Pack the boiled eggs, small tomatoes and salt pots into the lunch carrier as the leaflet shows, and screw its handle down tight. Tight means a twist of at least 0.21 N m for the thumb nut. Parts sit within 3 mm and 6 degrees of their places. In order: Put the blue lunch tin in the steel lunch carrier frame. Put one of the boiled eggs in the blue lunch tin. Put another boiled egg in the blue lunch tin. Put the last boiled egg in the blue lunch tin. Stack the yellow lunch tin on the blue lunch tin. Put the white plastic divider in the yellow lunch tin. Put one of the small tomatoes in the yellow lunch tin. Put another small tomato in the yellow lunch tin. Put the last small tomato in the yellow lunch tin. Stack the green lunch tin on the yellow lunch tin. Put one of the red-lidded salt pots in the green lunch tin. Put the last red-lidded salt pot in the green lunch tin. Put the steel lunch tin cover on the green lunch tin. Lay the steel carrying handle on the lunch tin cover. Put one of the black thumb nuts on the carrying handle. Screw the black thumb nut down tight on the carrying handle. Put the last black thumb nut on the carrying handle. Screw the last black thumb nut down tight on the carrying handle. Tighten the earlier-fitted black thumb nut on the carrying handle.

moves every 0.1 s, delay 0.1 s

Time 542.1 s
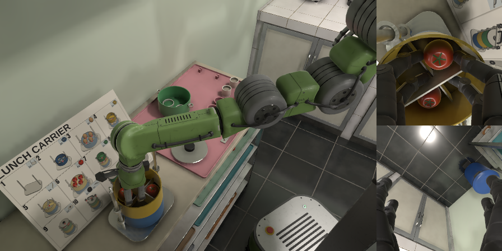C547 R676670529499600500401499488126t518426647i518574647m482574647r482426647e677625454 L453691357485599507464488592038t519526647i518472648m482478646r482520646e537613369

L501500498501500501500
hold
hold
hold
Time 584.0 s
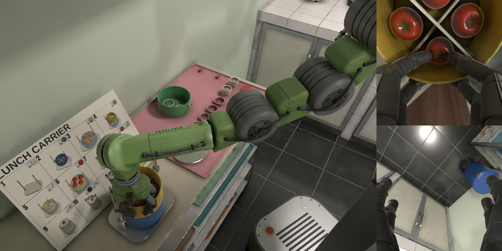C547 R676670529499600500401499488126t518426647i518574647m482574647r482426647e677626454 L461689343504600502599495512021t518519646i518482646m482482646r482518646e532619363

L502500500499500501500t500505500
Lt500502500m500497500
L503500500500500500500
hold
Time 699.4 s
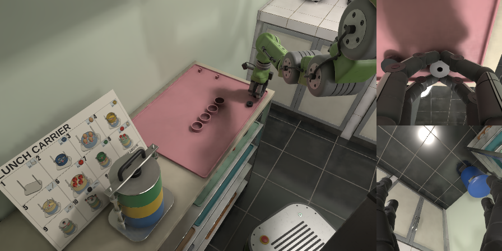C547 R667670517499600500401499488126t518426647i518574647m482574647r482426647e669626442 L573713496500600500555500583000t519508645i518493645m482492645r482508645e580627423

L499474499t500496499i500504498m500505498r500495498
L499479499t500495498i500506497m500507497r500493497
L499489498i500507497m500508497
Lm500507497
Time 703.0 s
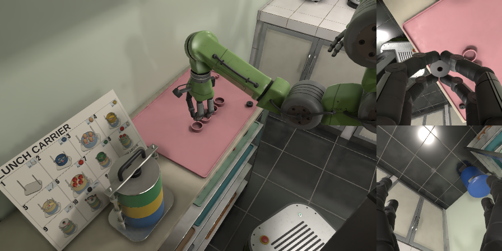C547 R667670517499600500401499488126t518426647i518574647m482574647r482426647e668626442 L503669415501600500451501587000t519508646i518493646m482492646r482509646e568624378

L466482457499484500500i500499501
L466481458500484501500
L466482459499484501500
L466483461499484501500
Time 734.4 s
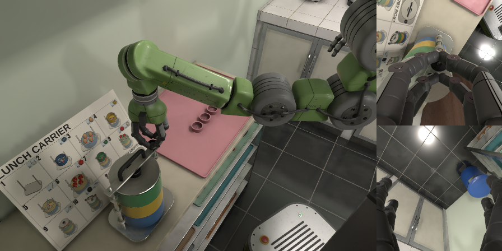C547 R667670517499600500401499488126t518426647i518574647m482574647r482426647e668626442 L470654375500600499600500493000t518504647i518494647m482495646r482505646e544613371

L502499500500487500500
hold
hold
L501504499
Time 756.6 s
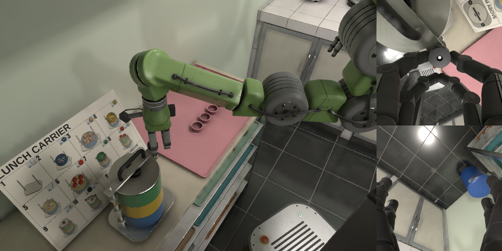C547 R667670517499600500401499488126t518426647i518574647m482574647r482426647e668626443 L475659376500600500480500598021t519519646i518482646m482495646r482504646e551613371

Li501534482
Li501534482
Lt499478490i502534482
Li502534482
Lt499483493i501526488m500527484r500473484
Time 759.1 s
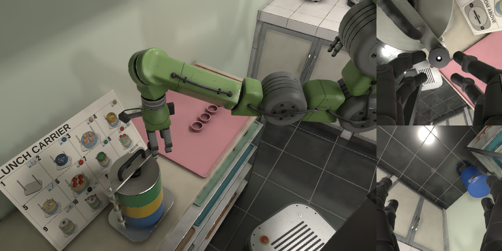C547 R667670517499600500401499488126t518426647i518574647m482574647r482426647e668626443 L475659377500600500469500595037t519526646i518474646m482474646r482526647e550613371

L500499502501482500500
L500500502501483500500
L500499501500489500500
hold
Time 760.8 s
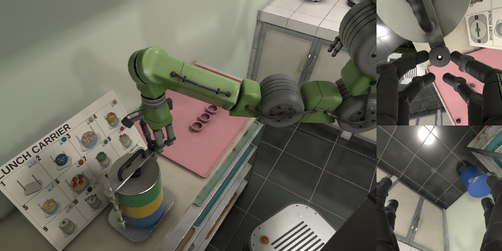C547 R667670517499600500401499488126t518426647i518574647m482574647r482426647e668626443 L475659378501600500443500582028t519522646i518478646m482487647r482513647e549615371

Lm500505500r500495500
Lm500505500r500495500
Lt500496499i500506498m500506497r500494497
Lt500486495i500520493m500518490r500482490
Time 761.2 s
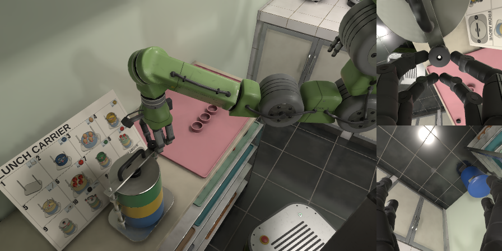C547 R667670517499600500401499488126t518426647i518574647m482574647r482426647e668626443 L475659378501600500443500582028t519522646i518478646m482493647r482507647e549615371

Lt500496501i500500501m500503500r500497500
Lt500495499i500509498m500510496r500490496
Lt500486494i500522491m500522488r500478488
Lt500477488i500535482m500533477r500466477
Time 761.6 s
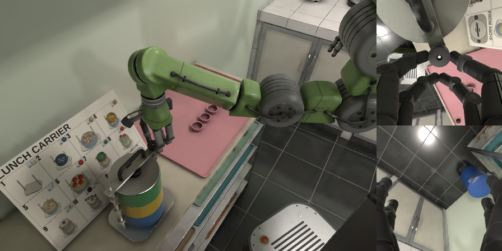C547 R667670517499600500401499488126t518426647i518574647m482574647r482426647e668626443 L475659378500600500443500582024t519520647i518479647m482494647r482506647e549614372

hold
Lt500477490m500533478
Lt500477490r500467478
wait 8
L501499499500504501500
L502499498500509501500
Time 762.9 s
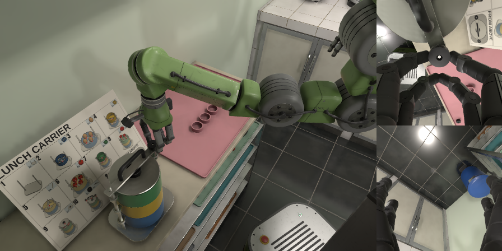C547 R667670517499600500401499488126t518426647i518574647m482574647r482426647e668626443 L475659378501600500443500582021t519518646i518481646m482495646r482505646e549615371

L502499497500512500500
L502499497500513500500
L502499497500512500500
L501499497500510500500
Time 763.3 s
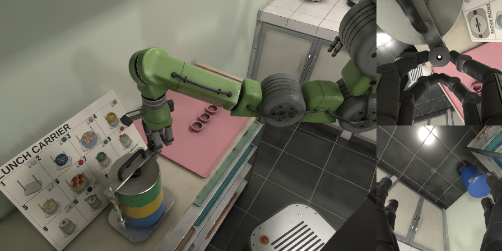C547 R667670517499600500401499488126t518426647i518574647m482574647r482426647e668626443 L475659377500600500455500589022t520519646i518481646m482495646r482505646e550614371

L501499498500506500500
hold
hold
L501499498500506500500
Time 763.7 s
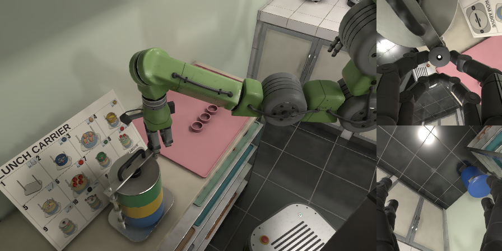C547 R667670517499600500401499488126t518426647i518574647m482574647r482426647e669626443 L475659377500600500463500593022t520519646i518481646m482495646r482505646e550613371

L501499498500511500500
L501499497500513500500
L501499497500513500500t498477489i501534482
L501499497500513501500i501534482
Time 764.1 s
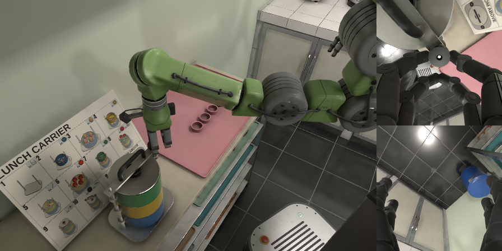C547 R667670517499600500401499488126t518426647i518574647m482574647r482426647e668626443 L475659376501600500474500597022t520519646i518481646m482495646r482505646e550613371

L501499497500512501500i501534483
L501499498500508500500i502534483
Li502534483
Li502534483
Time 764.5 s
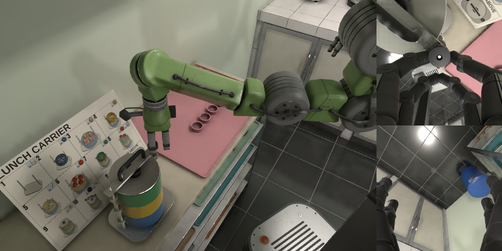C547 R667670517499600500401499488126t518426647i518574647m482574647r482426647e669626443 L476659376500600500488500599022t519519646i518481646m482495646r482505646e551612371

Li502534483
Lt500482493i501526489m500526485r500474485
Lt500494498i501510497m500509496r500490496
Lt500501500i500499500m500499500r500501500
Lt499501500
Lt499501500i500498500m500499500r500502500
Lt500502499m500499499r500502499
Lt500505500i500495500m500493500r500506500
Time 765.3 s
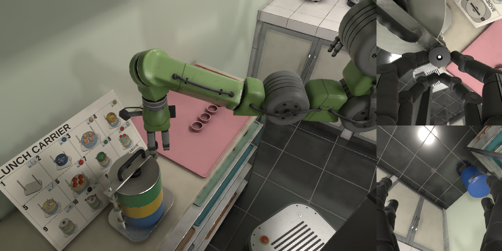C547 R667670517499600500401499488126t518426647i518574647m482574647r482426647e668626443 L475659376500600500489500599027t519522646i518478646m482493646r482508647e551612371

Lt500510500i500490500m500484500r500515500
Lt500507501i500493500m500483501r500517501
Lt500502500i500497500r500513500
L501499500500499500500t500498500i500502500m500493500
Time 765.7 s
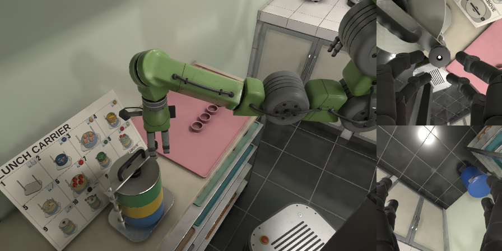C547 R667670517499600500401499488126t518426647i518574647m482574647r482426647e668626443 L475659376500600500489500599044t519530647i518471647m482478647r482521647e551612371

L500499501500492500500t500496500i500503500
L500499502500485500500i500503500
L500499503500482500500
L500499502500481500500
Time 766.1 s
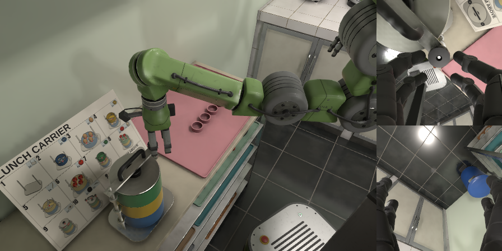C547 R667670517499600500401499488126t518426647i518574647m482574647r482426647e668626443 L475659376500600500476500597037t519526646i518473646m482474646r482526646e550612371

L500500502500481500500
L500500502500481501500
L500500502500481501500
L500499502500481500500
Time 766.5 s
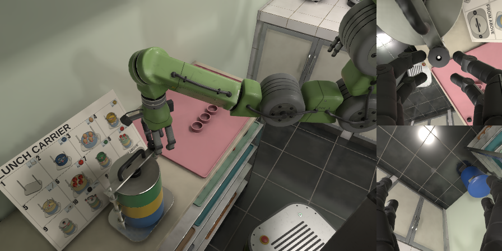C547 R667670517499600500401499488126t518426647i518574647m482574647r482426647e668626443 L475659378500600500450500587036t519526646i518474646m482474646r482526646e550614371

L499499502500481500500
L498499502501481500500
L499500501501481500500
L499500501500481500500
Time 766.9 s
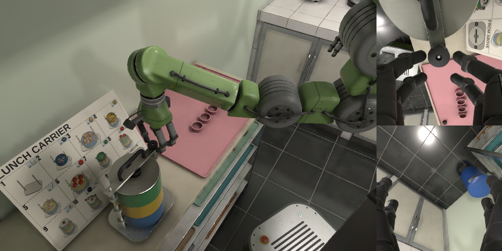C547 R667670517499600500401499488126t518426647i518574647m482574647r482426647e668626443 L474659379500600500428500570036t519526646i518474646m482474646r482526646e548616372

L499499501500481500500
L498499501500481500500
L498499500500481500500
L498499501500481500500
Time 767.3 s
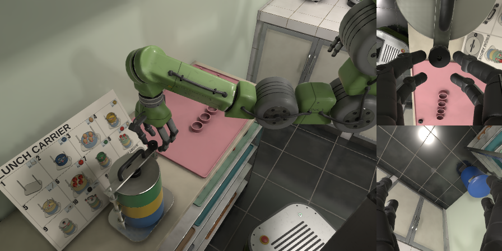C547 R667670517499600500401499488126t518426647i518574647m482574647r482426647e668626443 L473659379500600500412500547036t519526646i518474646m482474646r482526646e547617372

L498499501500481500500
L498499501500481500500
L498499500500481500500e498499501
L498500500500481501500
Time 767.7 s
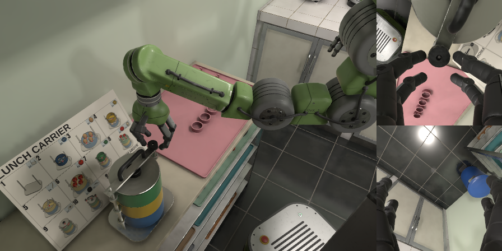C547 R667670517499600500401499488126t518426647i518574647m482574647r482426647e668626443 L472659380500600500402500521036t519526646i518474646m482474646r482526646e545618372

L498500499500481500500
L499500500500481500500
L498498499500481500500e497499500
L498499499500483500500
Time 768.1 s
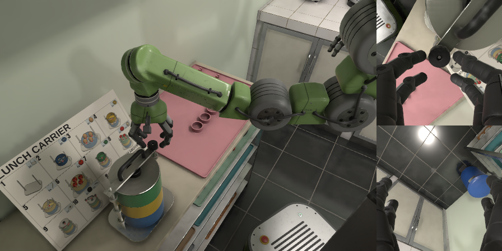C547 R667670517499600500401499488126t518426647i518574647m482574647r482426647e669626442 L471659380500600500400500494036t519526646i518474646m482474646r482526646e544619373

L499499499500489500500
hold
hold
Lt500497500i500502500m500503500r500498500
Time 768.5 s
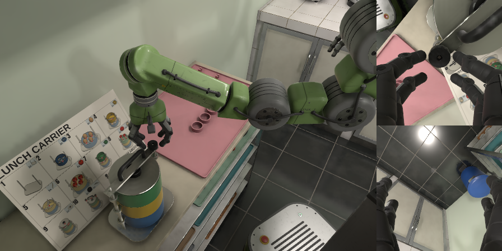C547 R667670517499600500401499488126t518426647i518574647m482574647r482426647e668626442 L470659380500600500402500480036t519526646i518474646m482474646r482526646e543618373

Lt500495500i500505500m500505500r500495500
hold
Lt500495500i500505500m500505500r500495500
Lt500495500i500505500m500505500r500495500
Lt499500500i500505500m500505500
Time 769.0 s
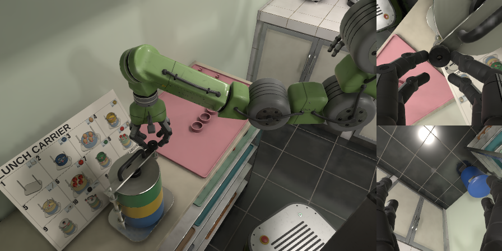C547 R667670517499600500401499488126t518426647i518574647m482574647r482426647e668626442 L470659380500600500402500481027t519521647i518478647m482479646r482521646e543618373

Lt500501500i500499500m500505500r500495500
Lm500505500r500495500
Li500499499m500505500
Lm500505500r500495500
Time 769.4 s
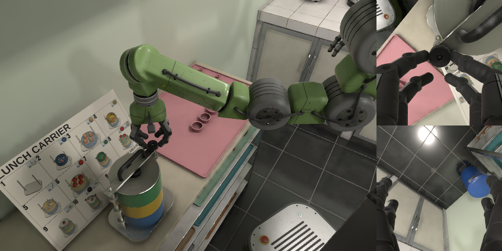C547 R667670517499600500401499488126t518426647i518574647m482574647r482426647e668626442 L470659380500600500402500481027t519522647i518478647m482484647r482516646e543618373

Lm500505500r500495500
Lm500505500r500495500
Lm500505500r500495500
Lm500505500r500495500
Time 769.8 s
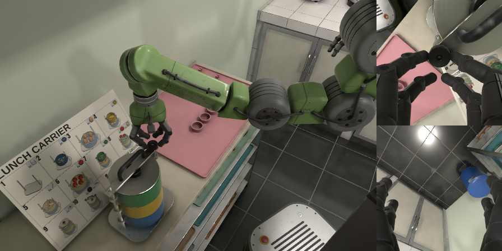C547 R667670517499600500401499488126t518426647i518574647m482574647r482426647e668626442 L470659380500600500402500481028t519521647i518478646m482490647r482510647e543618373

Lm500505500r500495500
Lt500490496i500512496m500512494r500488494
Lt500480493i500526490m500524486r500476486
Lt500474488i500535483m500533477r500467477
L501498500500501501500
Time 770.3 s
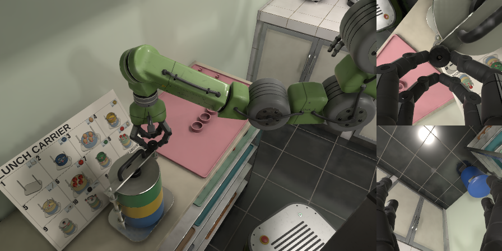C547 R667670517499600500401499488126t518426647i518574647m482574647r482426647e668626442 L470659380500600500402500481022t519519646i518480646m482495646r482505646e543618373

L503499500500508501500
L504499500500515500500r500469479
L504499499500519500500
L504499499500520500500
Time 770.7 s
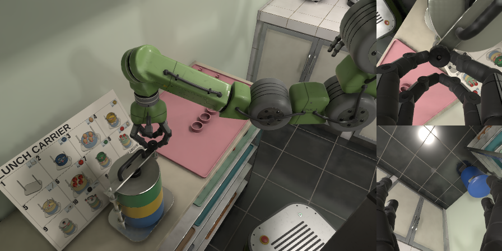C547 R667670517499600500401499488126t518426647i518574647m482574647r482426647e668626442 L470659380500600500400500495021t519518646i518481645m482495646r482505645e544618373

L505498499500521500500
Re500501501 L505498499500520500500e505492500
L503498499500513500500
L502498499
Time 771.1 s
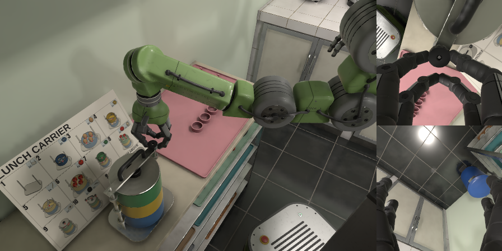C547 R667670517499600500401499488126t518426647i518574647m482574647r482426647e669626442 L472659380500600500402500522021t520518646i518481645m482495646r482505645e546616372

hold
hold
L503498499500509500500
L504498498500517500500
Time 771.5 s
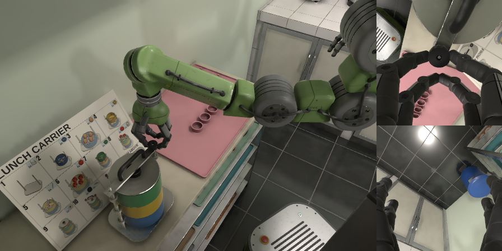C547 R667670517499600500401499488126t518426647i518574647m482574647r482426647e669626442 L472659380500600500403500524021t520518646i518481645m482495646r482505645e546616372

L504499498500521500500
L504499498500522500500t498476489i501533483
L504498498500522500500i502533483
L504498498500520500500i502533483
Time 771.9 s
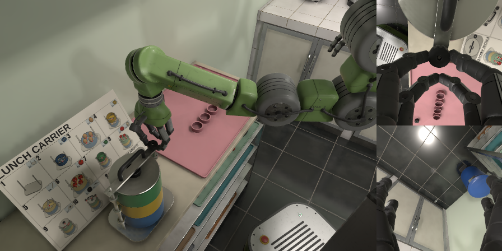C547 R667670517499600500401499488126t518426647i518574647m482574647r482426647e669626442 L473659379500600500413500550022t521518646i518481646m482495646r482505645e547615372

L503499499500513501500i502534483
L502498501500506500500t498476489i502533483
L503498502500502500500i502533483
Lt498477489i502533483
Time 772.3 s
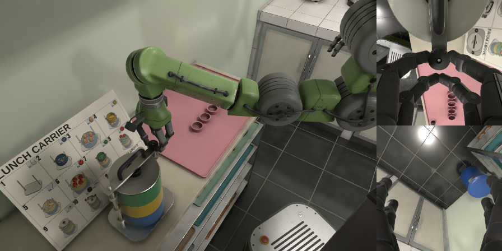C547 R667670517499600500401499488126t518426647i518574647m482574647r482426647e668626442 L473659378500600500422500562020t520517646i518481645m482495646r482505645e548614372

Li502533483
Li503533483
Lt499482492i503526489m500525485r500475485
Lt499486494i503521492m500520489r500481489
Lt499489496i503516494m500516492r500484492
Lt499491497i503514496m500513494r500487494
Lt499493498i503512497m500511495r500489495
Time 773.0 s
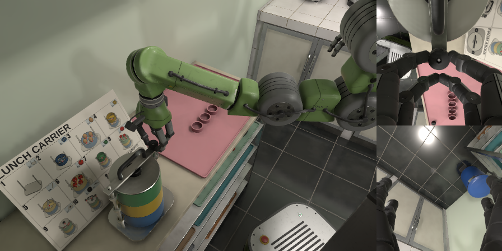C547 R667670517499600500401499488126t518426647i518574647m482574647r482426647e668626443 L473659378500600500422500563022t519518646i518480646m482495646r482506646e548614372

Li503510497m500509496r500491496
Lt499494498i504509497r500492496
Lt499497499i502505499m500504498r500496498
Lt500499500i500501500m500501500r500499500
Lt500501500i500499500m500499500r500501500
Lt500502500i500499500m500499500r500501500
Lt500502499i500499499m500498499r500502499
Lt500503500i500498500m500497500r500502500
